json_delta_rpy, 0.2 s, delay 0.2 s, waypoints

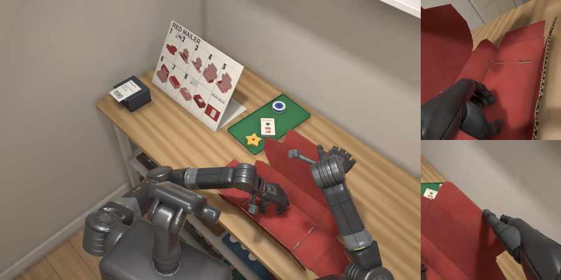R 549 -248 1048, 15 0 -99, 98 -9 15, 0, tips 69 94 80, 23 84 106, 5 84 111, -13 79 106, -32 69 91. L 475 -125 817, 0 0 -100, -52 86 0, 36, tips 17 -21 124, 21 -71 125, 4 -74 125, -12 -75 122, -28 -77 110. Base. Camera -206 -275 2045, 54 31 -78, 49 -87 -1

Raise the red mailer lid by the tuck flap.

{"right": {"position": {"x": -68.1, "y": 20.2, "z": 2.6}, "rotation": {"roll": -0.4, "pitch": 1.9, "yaw": -0.3}, "thumb": {"thumb_x": -9.7, "thumb_y": 3.8, "thumb_z": 0.1}, "index": {"index_x": 0.2, "index_y": -15.3, "index_z": -4.8}, "middle": {"middle_x": 0.0, "middle_y": -0.1, "middle_z": 0.0}, "ring": {"ring_x": 0.1, "ring_y": 0.0, "ring_z": -0.2}, "little": {"little_x": -0.2, "little_y": 0.3, "little_z": -0.1}}, "left": {"position": {"x": 0.7, "y": 1.8, "z": -10.2}, "rotation": {"roll": 0.4, "pitch": 0.1, "yaw": 0.2}, "grip": 0.40, "thumb": {"thumb_x": -1.6, "thumb_y": 0.5, "thumb_z": 0.4}, "index": {"index_x": -0.1, "index_y": -3.5, "index_z": 0.7}, "middle": {"middle_x": 0.0, "middle_y": -0.2, "middle_z": 0.1}, "ring": {"ring_x": 0.0, "ring_y": -0.2, "ring_z": -0.1}, "little": {"little_x": 0.1, "little_y": 0.6, "little_z": 0.0}}, "base": {"forward": 0.1, "left": -0.1, "turn_left": 0.0}}
